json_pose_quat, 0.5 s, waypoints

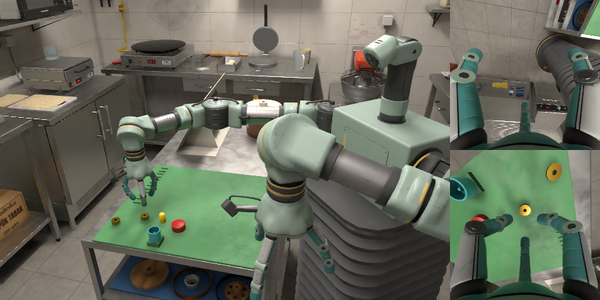R 637 -385 97, 0 0 -100, -8 -100 0, 48, tips 0 -32 147, 28 16 146, -28 16 147. L 490 236 303, 0 0 -100, 0 -100 0, 142, tips 0 82 147, 71 -41 147, -71 -41 147. Base. Camera 753 643 779, -33 -82 -46, -92 39 -3
{"right": {"position": [0.637, -0.385, 0.097], "rotation": [0.001, 0.999, -0.038, -0.002], "gripper": 0.048, "thumb": [0.000, -0.032, 0.147], "index": [0.028, 0.016, 0.146], "middle": [-0.028, 0.016, 0.147]}, "left": {"position": [0.490, 0.236, 0.303], "rotation": [0.000, 1.000, 0.000, 0.000], "gripper": 0.142, "thumb": [0.000, 0.082, 0.147], "index": [0.071, -0.041, 0.147], "middle": [-0.071, -0.041, 0.147]}, "base": [0.000, 0.000, 0.000]}

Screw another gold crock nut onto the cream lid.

{"right": {"position": [0.641, -0.383, 0.026], "rotation": [0.001, 0.999, -0.038, -0.003]}, "left": {"position": [0.491, 0.236, 0.303], "rotation": [0.001, 1.000, 0.000, 0.000]}}
